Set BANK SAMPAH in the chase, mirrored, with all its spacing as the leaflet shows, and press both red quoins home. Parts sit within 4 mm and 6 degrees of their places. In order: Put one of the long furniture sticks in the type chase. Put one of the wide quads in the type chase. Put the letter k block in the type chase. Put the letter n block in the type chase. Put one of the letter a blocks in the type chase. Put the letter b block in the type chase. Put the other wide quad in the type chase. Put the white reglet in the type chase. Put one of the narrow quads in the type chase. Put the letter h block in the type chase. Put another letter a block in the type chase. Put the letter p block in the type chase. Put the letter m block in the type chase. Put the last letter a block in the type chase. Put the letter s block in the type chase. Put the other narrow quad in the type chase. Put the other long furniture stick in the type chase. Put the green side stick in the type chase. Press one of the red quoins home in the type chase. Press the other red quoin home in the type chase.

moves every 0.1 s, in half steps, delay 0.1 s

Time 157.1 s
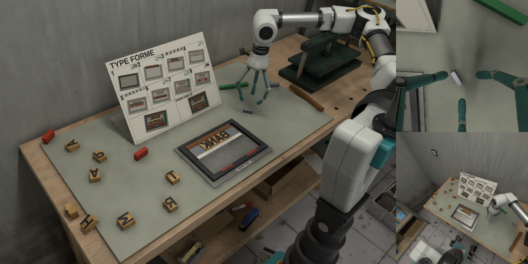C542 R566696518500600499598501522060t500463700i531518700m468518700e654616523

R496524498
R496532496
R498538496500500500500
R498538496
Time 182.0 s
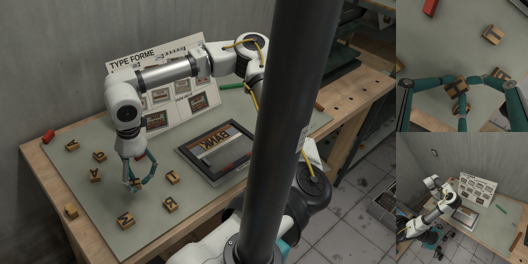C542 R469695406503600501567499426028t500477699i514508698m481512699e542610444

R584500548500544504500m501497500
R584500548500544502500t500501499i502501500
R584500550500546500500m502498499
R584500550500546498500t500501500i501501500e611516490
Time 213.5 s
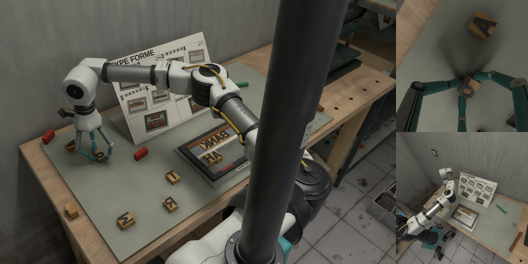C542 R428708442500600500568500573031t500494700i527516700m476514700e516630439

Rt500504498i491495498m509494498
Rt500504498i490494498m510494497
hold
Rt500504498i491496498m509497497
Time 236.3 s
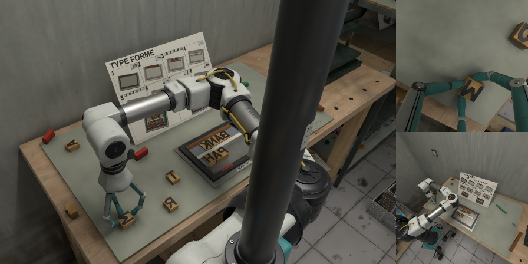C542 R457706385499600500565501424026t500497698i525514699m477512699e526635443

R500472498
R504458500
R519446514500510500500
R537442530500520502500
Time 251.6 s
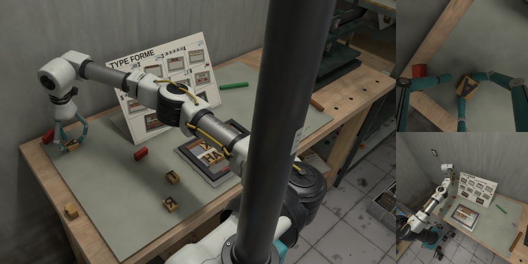C542 R401707457489599509574514434042t500473699i525513699m475513699e494637425

hold
hold
Rt500496502i498503501m502502501
Rm502503501
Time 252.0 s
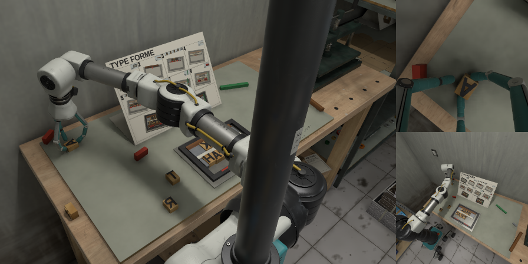C542 R400707457489599509574514434038t500478698i524511699m476511699e494637425

Ri497503500
Rm504502500
Ri496501499m504501499
Ri496500499
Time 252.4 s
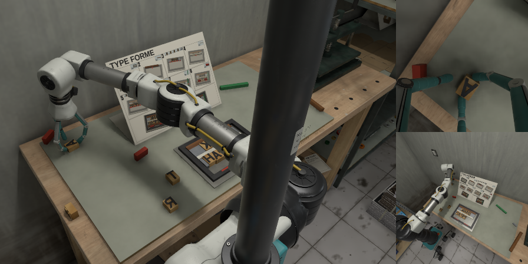C542 R400707457489599509574514434043t500474700i525514700m475514700e494637425

Rm505500499
Ri495499499m505499499
hold
Ri494499499m506499499
Ri494498499
Rm507498499
Ri493498499m507498498
hold
Rm507498498
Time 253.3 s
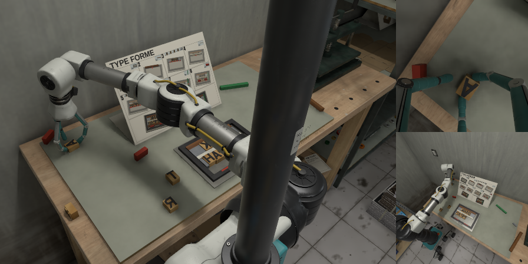C542 R400707457489599509574514434042t500474700i525514700m476514700e494637425

Ri492498498
R500494496m508498498
R500490496
R500486496i491498498
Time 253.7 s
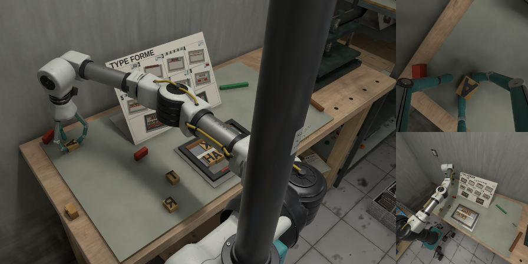C542 R401707457489599509574514434042t500474700i525513700m476513700e494637425

R502484496500502502500
R502484498
R502484498i490498498m509499499
R505474492
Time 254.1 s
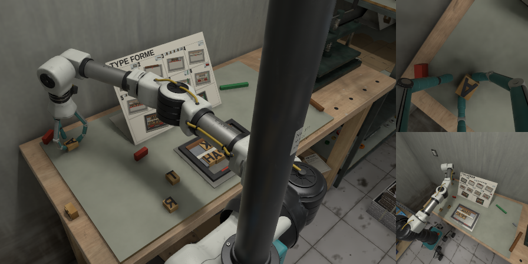C542 R401706457489599509573515434042t500474700i524513700m476513699e494636426

R509460487m510499498
R529446475500508500500
R550442464498518502500i490498498
R568454458498530502500
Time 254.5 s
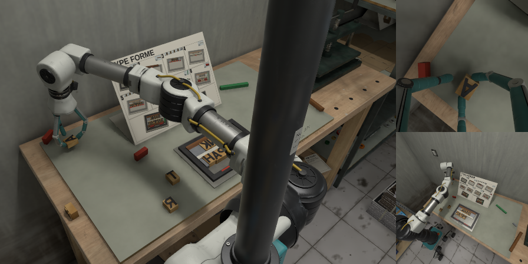C542 R402700456489599510573515433042t500474700i524513700m476513700e497634427

R581472455496536504500i489499498m511498498
R585486454496542504500
R587494454496544504500
R587494454496544504500i488498497m512499497
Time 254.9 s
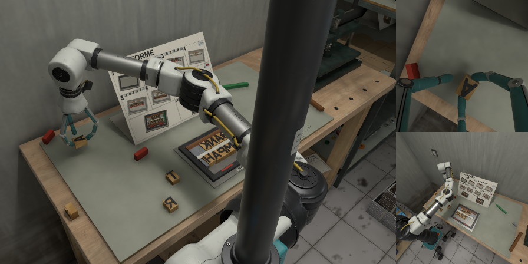C542 R414695449488599511558516420041t500474700i524513700m476513700e511633437

R587494454496544504500
R587492454496544504500
R587494454496544504500
R587494454496544504500m513498497
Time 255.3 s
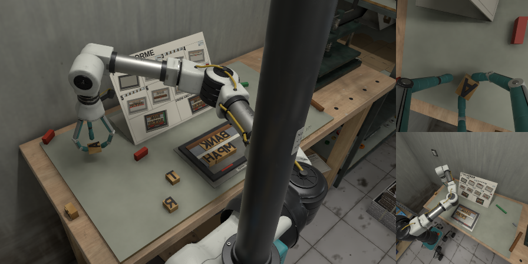C542 R428694442488599512536516408041t500474700i524513700m476513700e525634443

R588496456498544504500i487498497
R594494463498542504500
R599494471497542506500
R606496484497540506500
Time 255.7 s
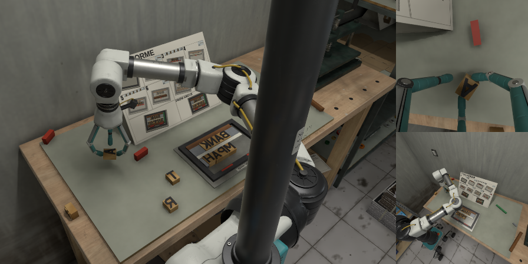C542 R443693436488598514511515402041t500474700i524513700m476513700e537634447

R611498496500540504500m514498497
R612498510500536502500
R609498520500532502500i486498497
R606498526500528502500
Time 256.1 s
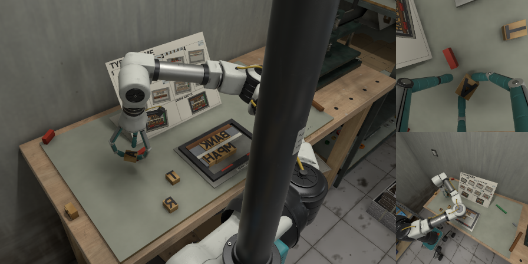C542 R460693435488598517488515402041t500474700i524513700m476513700e554635449

R608500530500526502500
R607500532500526502500m515498497
R607500532500526502500m515498496
R607500532502528502500i485498496
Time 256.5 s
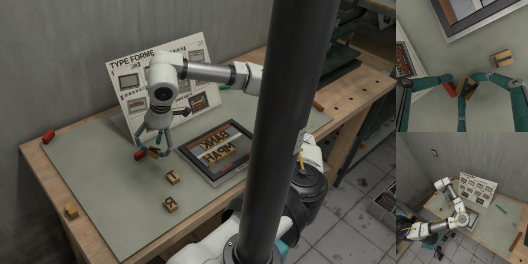C542 R479693441489598518472515405041t500474700i524513700m476513700e573636448

R607500532502528502500m515498496
R608500530502528502500m515498496
R606500530502526502500m516498496
R606500530502526502500
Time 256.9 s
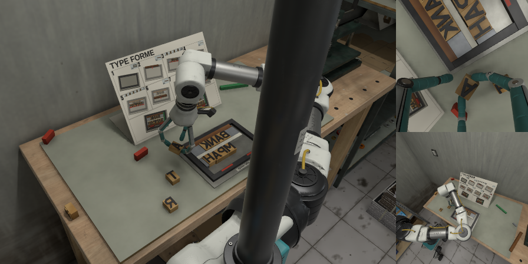C542 R497694447490597521457514411041t500474700i524513699m476513699e592637443

R605500532502526502500i484499496
R605500532502528502500
R605498532502528502500
R606498530502528502500i484498496
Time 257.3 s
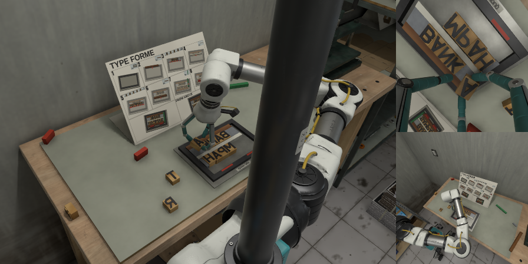C542 R514694453491597523444514419041t500474700i524514699m476513699e609636434

R606500530502526502500m517498496
R606500530502526502500i483498496
R604500530502526502500
R596500529504524502500
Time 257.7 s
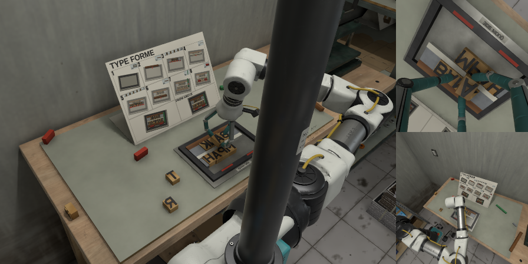C542 R532694459493597525431514429041t500474700i524514700m476513699e624635422

R584502524504522500500e554498439
R561508516502516500500
R537514510502510500500m518498496
R518514504i482497496
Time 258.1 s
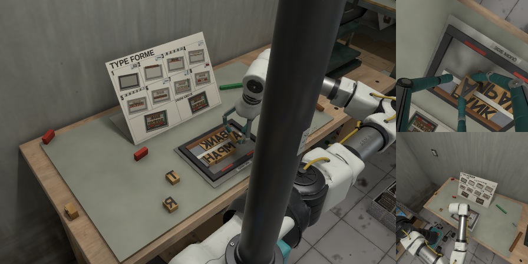C542 R547695464496596527423514438041t500474700i524514700m476513699e633634412

hold
hold
hold
hold
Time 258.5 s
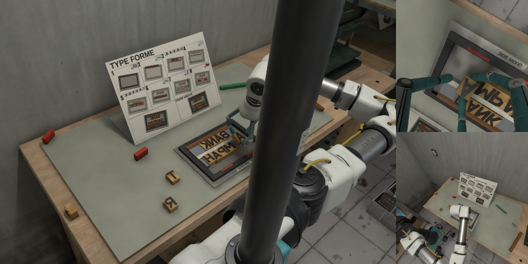C542 R550697465496596528421514440041t500474700i524514700m476513699e635634410

Ri481497496
Rm519498496
R498496498
Ri481497495m519497496
R498496498
hold
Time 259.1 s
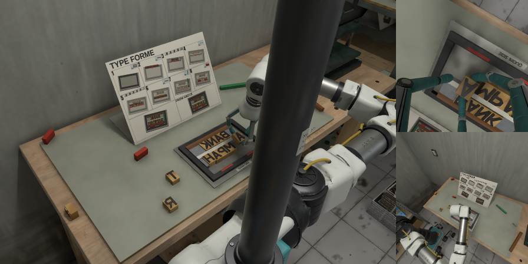C542 R550697465496596528422514440041t500474700i524513700m476514700e635634410

hold
R498502498498500502500m520497495
R498508496498500504500
R498516496i480497495m520496495
R500522496500500504500
R500522496
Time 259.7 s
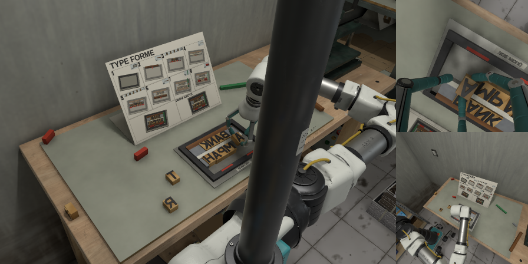C542 R549699465495596527421513440041t500474700i524513700m476514700e635634410

R500522498
R498516496i480496494m520496494
R496512496m521496494
R494504495
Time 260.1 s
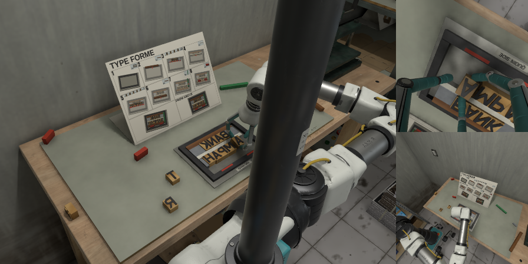C542 R549703465494596527421512440041t500474700i524513700m476514700e636633409

R492500495
R493498493i479497494
R493498493
R494498495m521496494
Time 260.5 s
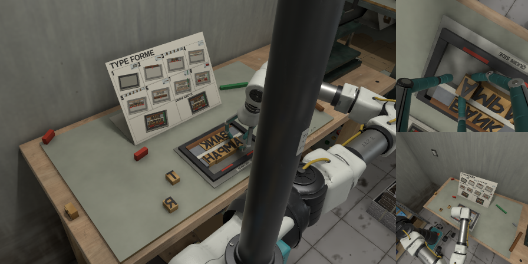C542 R548704464494596527421512440041t500474700i524513699m476513700e635634410

R494498495
hold
Rm521496494
R498498498i478498494
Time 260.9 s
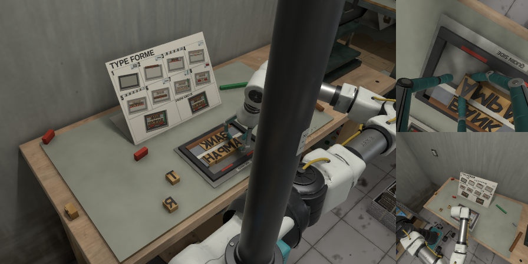C542 R548704464494596527421512440040t500474700i524512699m477513699e635634410

hold
hold
Rt500494500i482501495m516499495
Rt500493500i485503496m514501496
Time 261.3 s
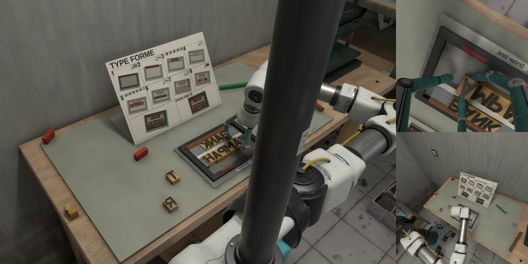C542 R548704464494596527421512440040t500474700i524513699m477513699e635634410

Ri485503496m512501496
Ri486504496m511501496
Ri487504497m510501497
Ri488504497m510501498
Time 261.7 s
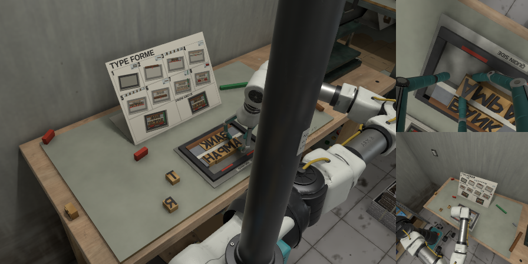C542 R548704464494596527421512440047t500467700i524515698m476515698e635634410

Ri489504497m509501498
Ri490504498m508502499
Rm507502499
Ri491502499m506502499
Ri492502499m505502499
Rm504502500
Ri493501500m503502500
Ri494501500m502502500
Rm502501500
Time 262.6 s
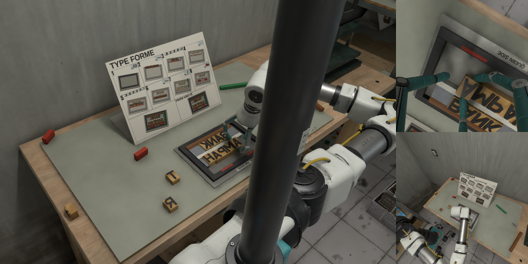C542 R548704464494596527421512440050t500467700i525518699m476517699e635634410

Rt500496499i499502499m497503500
R498500496500498500500t500496500i500503500m496503501
Ri501502500m495502501
Ri502501500m496499500
R500498498i503500500m497498500
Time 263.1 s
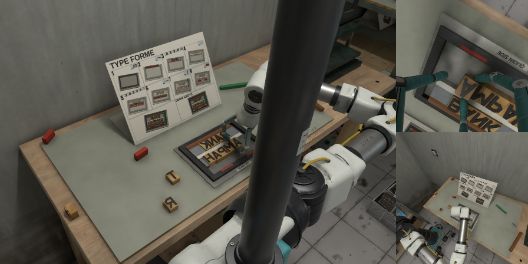C542 R547704464494596526422512439057t500463700i526520699m471520700e635634410

Ri505499500m498499500
hold
Ri503499500m498500500
hold
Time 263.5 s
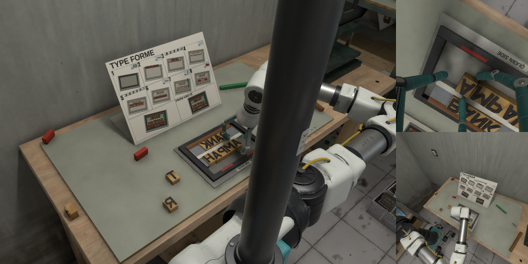C542 R547704464494596526422512439060t500463700i531519699m469519699e635634410

hold
R500478498
R496458496m497500501
R483442488500490500500m499500501
R466440477498478500500
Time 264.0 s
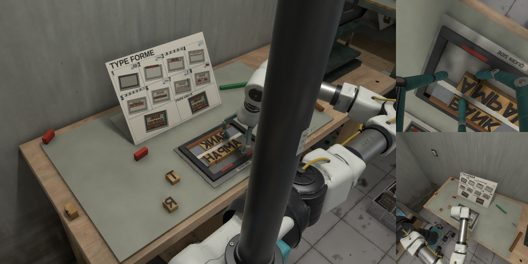C542 R547702464493596527422512439062t500463700i532519699m467518700e635634410

R449456469496466500500m501500500
R437474462492460499500
R431488459492456499500
R430494457492454499500
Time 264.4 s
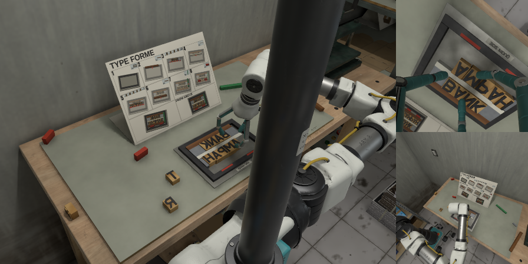C542 R540694460490597523432510427062t500463700i532519699m468519700e632634414

R428496457494452499500
R430496457494454497500
R430496457494454497500
R430496459492454497500e452502544
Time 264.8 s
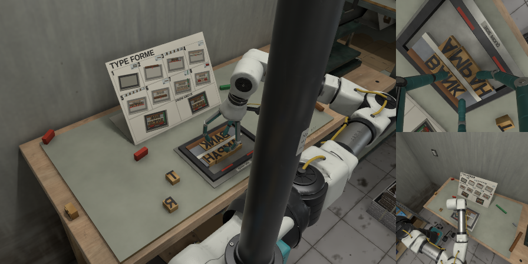C542 R528694452485598516454508411062t500463700i532519699m468519700e625635421

R428496459492454497500
R428496459492454497500
R428498457494454495500
R428496457494454495500e434502544
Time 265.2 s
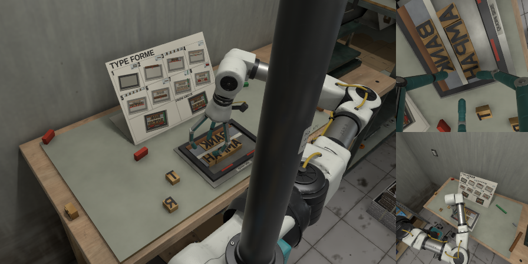C542 R516694445484598508479504402062t500463700i532519699m468519700e615636430

R428494455496452496500
R426494457496454496500
R426496459496454496500
R426496459494454495500
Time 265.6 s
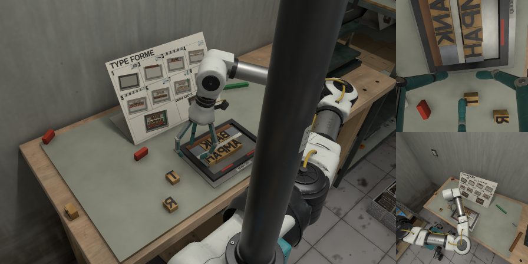C542 R505693438486599501506502400062t500463700i532519699m468519700e602636438

R426496459497454494500e414500536
R426496457497454494500
R426496457499454494500
R426494457497454494500
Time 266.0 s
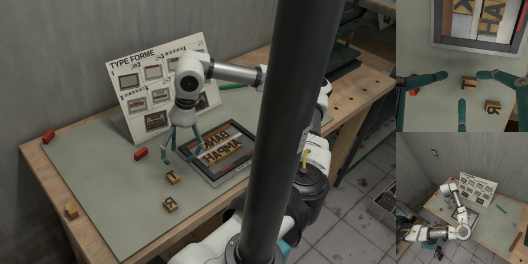C542 R493693431490599495532499405062t500463700i532519699m468519700e587637445

R426494457499454494500
R428496457499454494500
R426496455499454494500
R428498453499454494500
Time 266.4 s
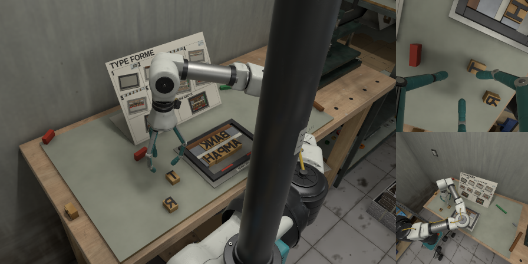C542 R481693424496600492556495417062t500463700i532519699m468519700e569637448

R426496453501456494500
R426498453501456494500
R426496455501454494500
R426496455501454494500
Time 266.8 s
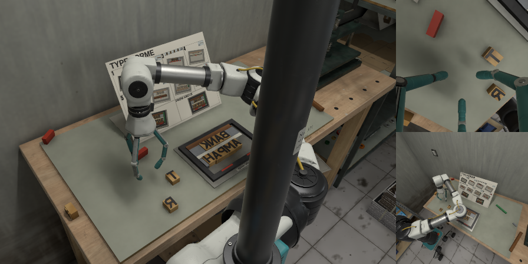C542 R469693417502600491575492435062t500463700i532519699m468519700e551636449

R428496455503454492500e399486481
R428498453503456492500e402472477
R430500455503456492500e406462471
R432502457501456492500
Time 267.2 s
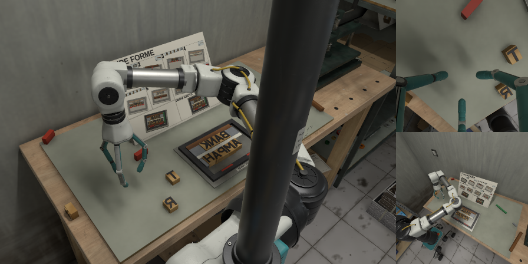C542 R458692410509599492590489457062t500463700i532519699m468519700e533634446

R433502460499454490500
R436504458499454490500e409478459
R437506460499456488500e412468456
R441506460501456488500e414458450
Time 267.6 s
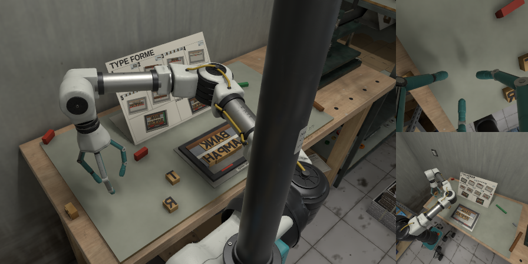C542 R447693403517598495597483482062t500463700i532519699m468519700e517630440

R443506463501458486500e415462444
R443506463501458486500
R443508463503458486500e416476432
R443510463503456486500e419476426
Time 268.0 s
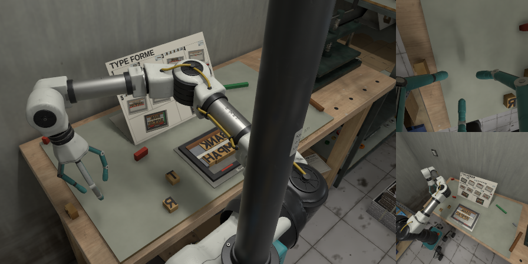C542 R438695398525597501597475506062t500463700i532519699m468519700e502623430

R445508463505456486500
R445510461505456484500
R445512463505458484500
R449510463505460486500
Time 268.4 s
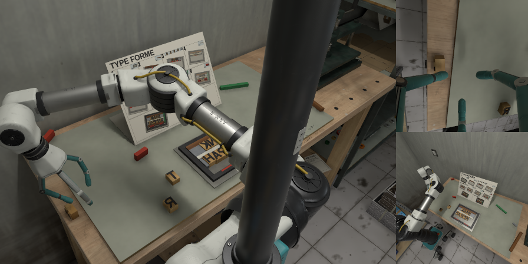C542 R429696393532594510590466529062t500463700i532519699m468519700e488620417

R464506473505472490500
R483502484504484496500
R495500493
R500498498
